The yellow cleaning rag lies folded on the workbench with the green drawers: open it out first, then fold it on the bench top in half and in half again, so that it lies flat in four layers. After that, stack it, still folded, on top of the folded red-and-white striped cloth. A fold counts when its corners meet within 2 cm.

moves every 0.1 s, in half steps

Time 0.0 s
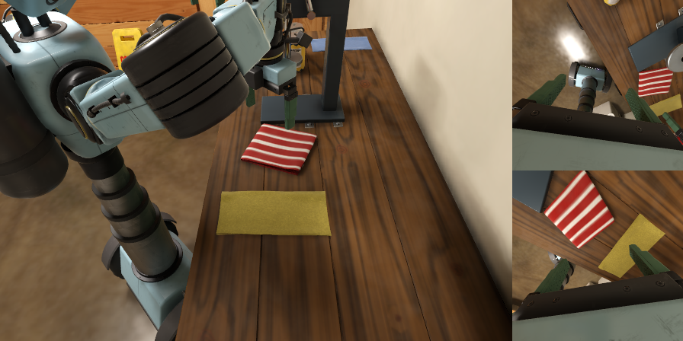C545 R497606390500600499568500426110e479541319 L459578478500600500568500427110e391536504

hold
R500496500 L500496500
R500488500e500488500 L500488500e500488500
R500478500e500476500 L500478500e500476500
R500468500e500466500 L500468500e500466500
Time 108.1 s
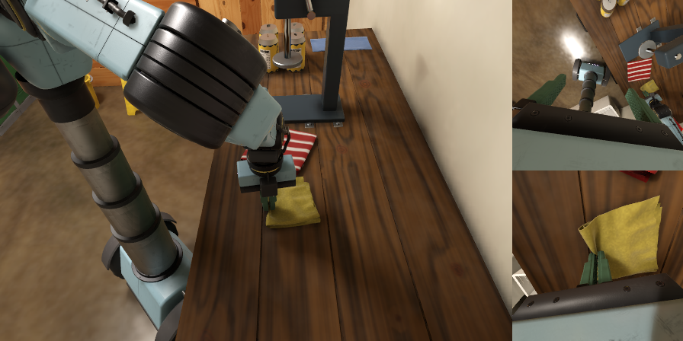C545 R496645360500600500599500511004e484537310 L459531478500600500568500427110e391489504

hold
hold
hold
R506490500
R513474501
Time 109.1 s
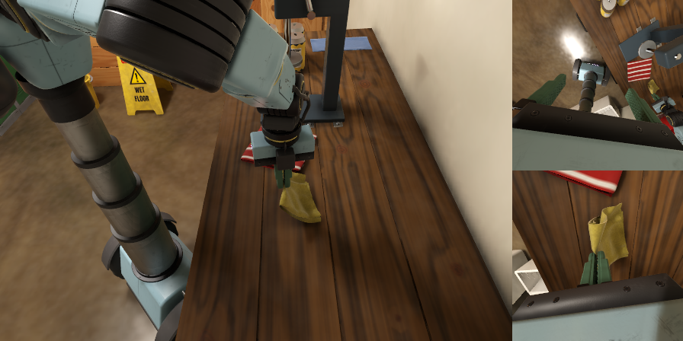C545 R504626360500600500599500511004e483523310 L459531478500600500568500427110e391489504

R541428507500502500500
R543440521500508500500
R545458539500516500500
R546480560500524500500
R548496574500532500500
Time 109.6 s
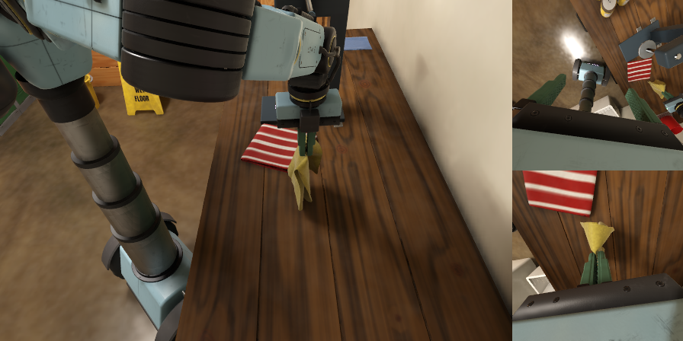C545 R517614371500600500600500497003e484526310 L459531478500600500568500427110e391489504

R548502580500534500500
R547502582500534500495
R547500584500534500500
R544500581498532501500
R535500563498524501500
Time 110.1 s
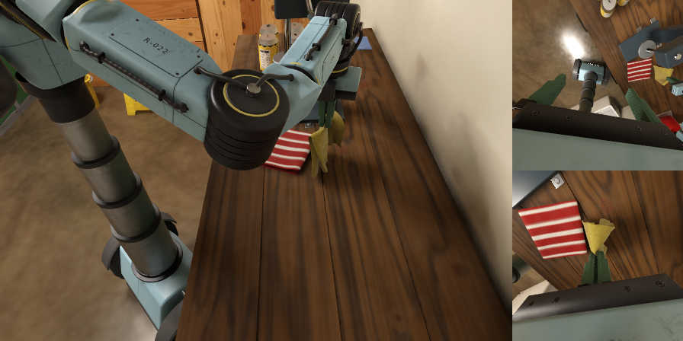C545 R529614393499600500594501467003e491561327 L459531478500600500568500427110e391489504

R523502543499516498500
R510500522499508498500
hold
hold
hold
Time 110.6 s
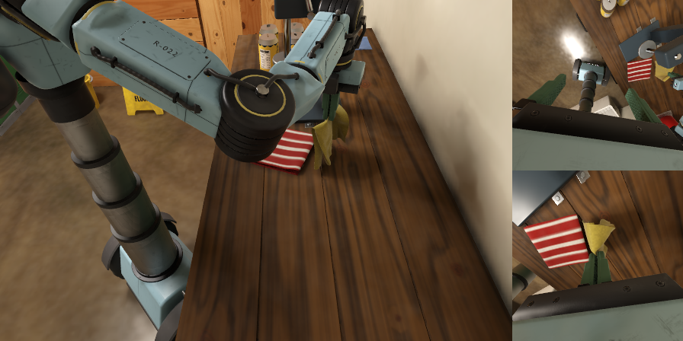C545 R532614397500600500592500462003e493565334 L459531478500600500568500427110e391489504

hold
hold
R501502498
R501502498500502500500
hold
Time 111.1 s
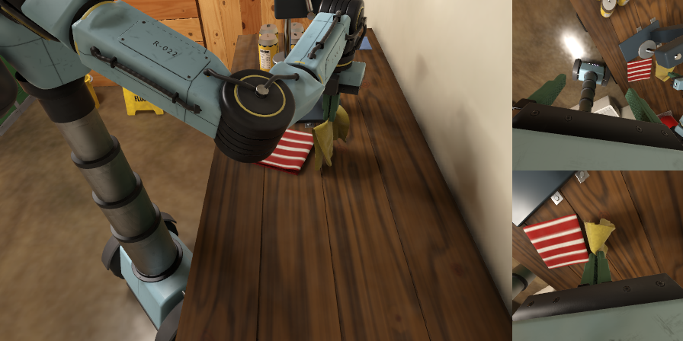C545 R532614397500600500592500461003e493565334 L459531478500600500568500427110e391489504

hold
hold
hold
hold
hold
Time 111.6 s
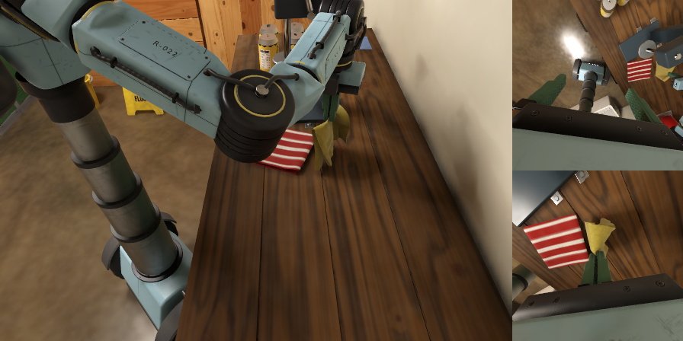C545 R532614397500600500592500461003e493565334 L459531478500600500568500427110e391489504

hold
hold
hold
hold
hold
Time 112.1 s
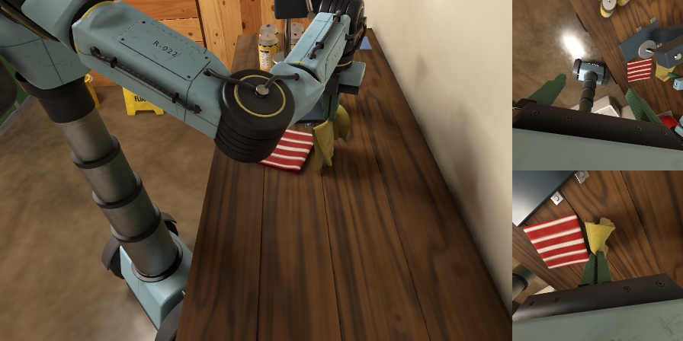C545 R532614397500600500592500461003e493565334 L459531478500600500568500427110e391489504

hold
hold
hold
hold
hold
